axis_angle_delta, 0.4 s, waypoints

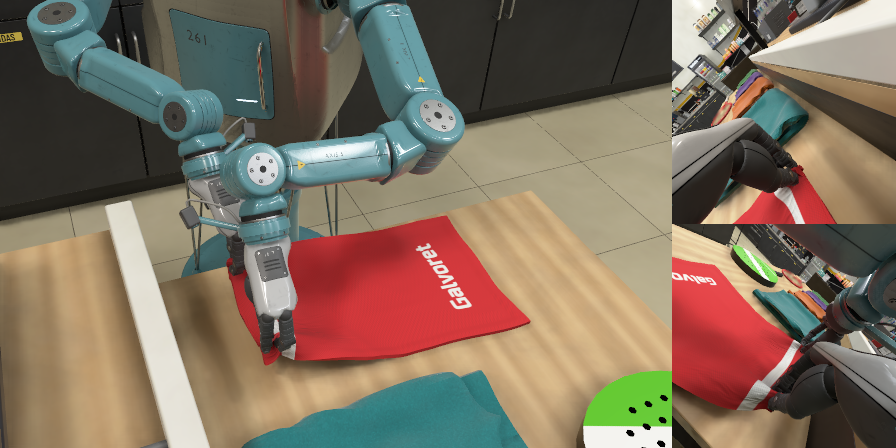R 512 222 845, 2 2 -100, 63 77 3, 1, tips 15 35 125, 21 50 126, 5 51 126. L 627 329 844, 4 1 -100, -71 -70 -3, 0, tips 14 -37 125, 22 -51 126, 3 -49 126. Camera 1163 611 1561, -71 -26 -65, -38 93 4

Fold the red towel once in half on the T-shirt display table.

right position: 3.1 -2.6 6.3; rotation: 0.73 -0.65 -0.19 4.8; gripper: 0.0; thumb: 0.5 4.2 -2.3; index: -0.4 -2.8 -1.5; middle: 0.0 -1.4 -0.8
left position: 3.1 -2.4 6.4; rotation: -0.46 -0.63 -0.62 6.5; thumb: 0.6 -4.3 -2.3; index: -0.4 2.7 -1.4; middle: 0.3 1.4 -0.8
